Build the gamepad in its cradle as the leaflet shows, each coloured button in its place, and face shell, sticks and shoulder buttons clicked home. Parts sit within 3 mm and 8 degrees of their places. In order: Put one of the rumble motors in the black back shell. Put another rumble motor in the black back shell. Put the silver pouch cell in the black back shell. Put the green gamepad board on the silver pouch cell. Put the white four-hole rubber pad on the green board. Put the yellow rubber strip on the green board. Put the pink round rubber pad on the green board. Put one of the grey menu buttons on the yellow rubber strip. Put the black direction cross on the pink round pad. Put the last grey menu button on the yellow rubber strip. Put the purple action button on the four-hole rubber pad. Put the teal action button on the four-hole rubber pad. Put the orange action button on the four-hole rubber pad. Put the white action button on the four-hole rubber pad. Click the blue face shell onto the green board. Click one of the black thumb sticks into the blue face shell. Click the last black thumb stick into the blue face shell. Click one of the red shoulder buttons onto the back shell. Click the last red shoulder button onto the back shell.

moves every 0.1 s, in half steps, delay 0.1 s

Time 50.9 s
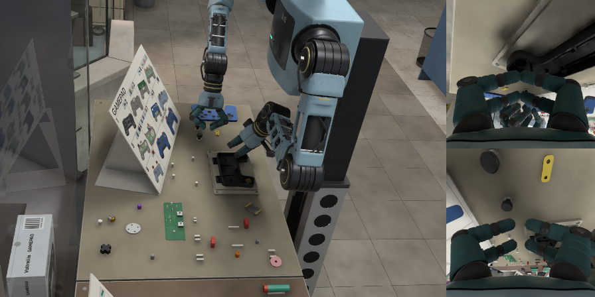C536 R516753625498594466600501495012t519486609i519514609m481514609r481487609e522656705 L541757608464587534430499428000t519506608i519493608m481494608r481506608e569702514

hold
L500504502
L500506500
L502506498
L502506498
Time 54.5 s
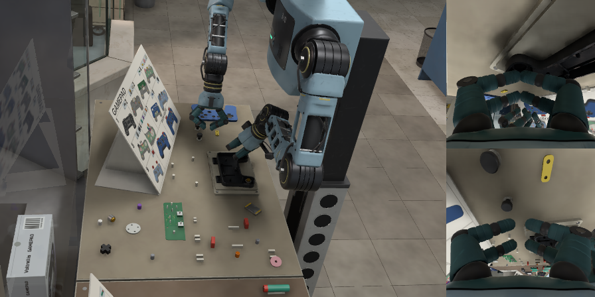C536 R516753625498594466600501495012t519486609i519514609m481514609r481487609e522656705 L541760608464587534430499428000t519506608i519493608m481494608r481506608e569702514

L502490498
L502492496
L503496494
L505500494
hold
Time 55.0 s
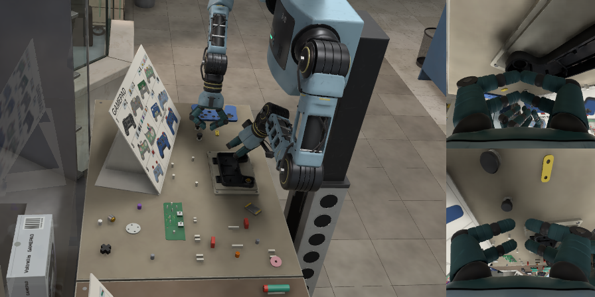C536 R516753625498594466600500495012t519486609i519514609m481514609r481487609e522656705 L541758608464587534430499428000t519506608i519493608m481494608r481506608e569702513

L504504496
L502504498
L502504498
L500504500
L498502500
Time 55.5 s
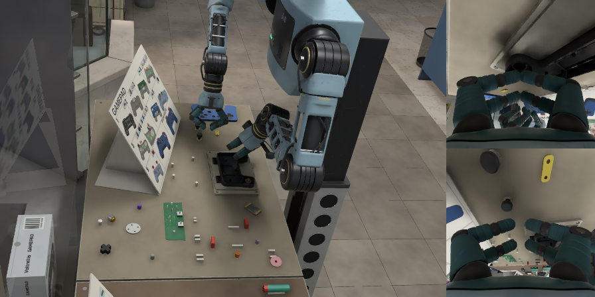C536 R516753625498594466600501495012t519486609i519514609m481514609r481487609e522656705 L541759608464587534430499428000t519506608i519493608m481494608r481506608e569702513

L496502502
hold
L498500502
hold
hold
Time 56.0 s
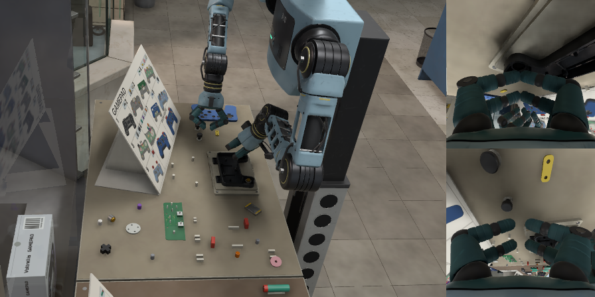C536 R516753625498594466600501495012t519486609i519514609m481514609r481487609e522656705 L540759608464587534430499428000t519506608i519493608m481494608r481506608e569702514

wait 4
L502496498
L502492498
L502490498
L502490498
L502492498
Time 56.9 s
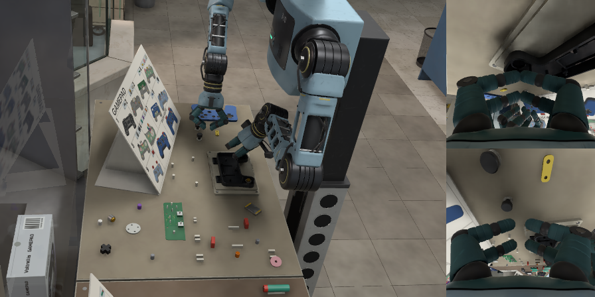C536 R516753625498594466600501495012t519486609i519514609m481514609r481487609e522656705 L540758608464587534430499428000t519506608i519493608m481494608r481506608e569702514

hold
hold
hold
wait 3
L502496498t500495497i500507495m500508494r500492494
L502494498t500491492i500514488m500515487r500485487
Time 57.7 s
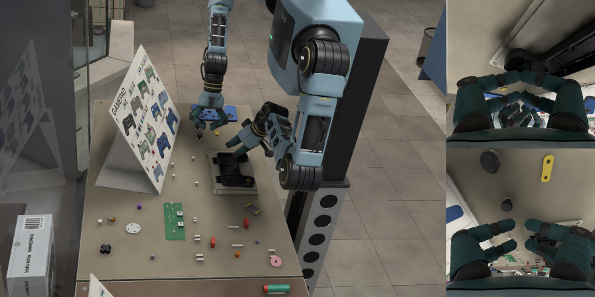C536 R516753625498594466600501495012t519486609i519514609m481514609r481487609e522656705 L540757608464587534430499428000t519505608i519493607m481494608r481506608e569702514

L502492498t500488488i500519481m500519480r500481480
L500492498t500488489i500518483m500519481r500481481
L495494487498500498500
L487496472498498498500
L470500446495496493500
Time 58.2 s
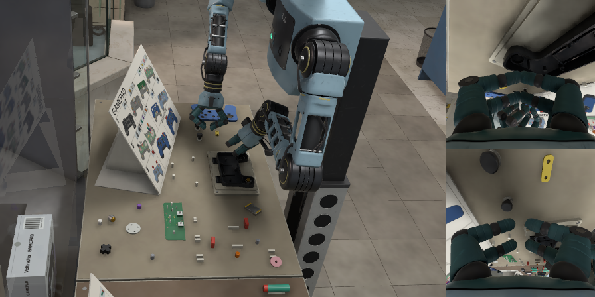C536 R516753625498594466600501495012t519486609i519514609m481514609r481487609e522656705 L539756606465587533431499428000t519504606i519495606m481495607r481505607e568702512

L453504422493494491500
L437506398489492489500t500495494i500510490m500511488r500489488
L429506385487492486500t500508500i500496499m500496498r500504498e462462429
L423504381485492486500t500515502i500485502m500484501r500516501
L417502382486490484500t500516503i500483503m500484502r500517502
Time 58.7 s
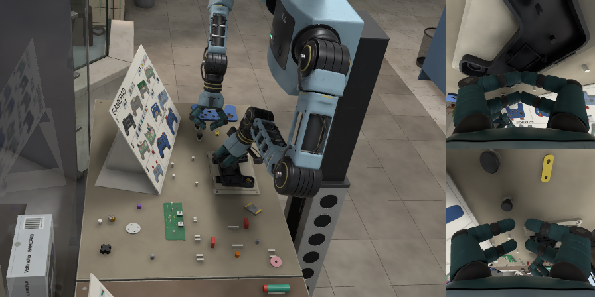C536 R516753625498594466600501495012t519486609i519514609m481514609r481487609e522656705 L529757589470591527434500425000t519508606i519494606m481493606r481507606e564697502

L414502386488490485500
L410502387488490485500
L406504391488490485500
L401502394486490484500
L399502396486490484500m500499500
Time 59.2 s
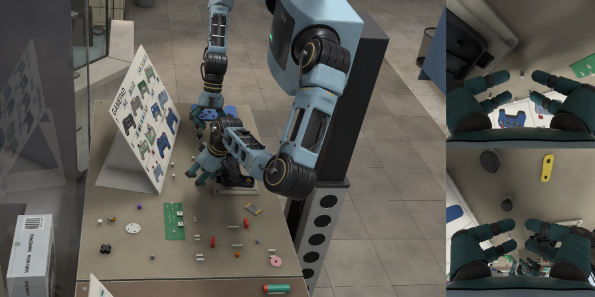C536 R516753625498594466600501495012t519486609i519514609m481514609r481487609e522656705 L508758564480597515439500421028t519522609i519478609m481479609r481522609e555687490

L397502400488490483500
L394500403488490483500
L392500405490490483500
L390498409488490485500
L387498411488492485500
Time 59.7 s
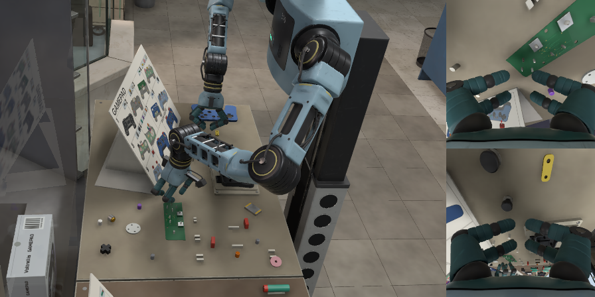C536 R516753625498594466600501495012t519486609i519514609m481514609r481487609e522656705 L486759543491599506445500416028t519522609i519478609m481478609r481522609e544682489

L383498416488492485500
L382500420490490485500
L389500429490490485500
L402500441491492487500
L427498455493494491500
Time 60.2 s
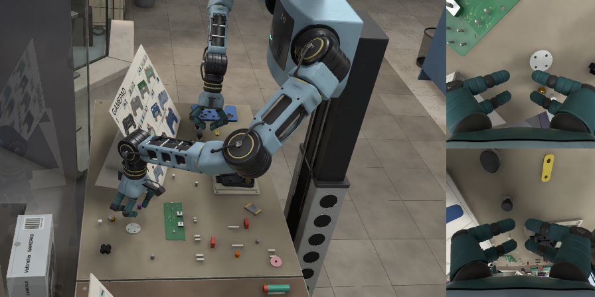C536 R515753625498594466600501495012t519486609i519514609m481514609r481487609e522656705 L465760528502600500450501413028t519522609i519478609m481478609r481522609e532680498

L451498470494496495500
L474500483
L489502493
L498506498
hold
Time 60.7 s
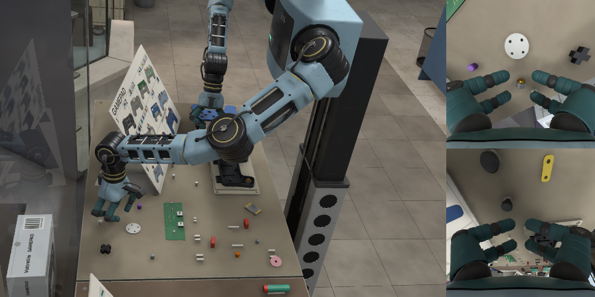C536 R516753625498594466600501495012t519486609i519514609m481514609r481487609e522656705 L456760523506600497452501412028t519522609i519478609m481478609r481522609e522677507

hold
L502502500
hold
hold
hold
hold
